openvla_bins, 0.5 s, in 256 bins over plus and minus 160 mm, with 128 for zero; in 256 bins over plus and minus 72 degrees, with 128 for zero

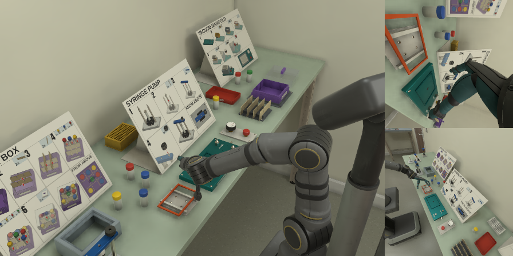R 17 132 1322, 45 20 87, -81 -32 49, 81, tips 12 -16 100, 17 92 103, 3 96 102. Base. Camera 974, -1 -83 -56

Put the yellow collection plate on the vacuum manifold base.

127 128 129 128 128 128 255 128 128 128 128 128 128 128 128 128 232 125 139
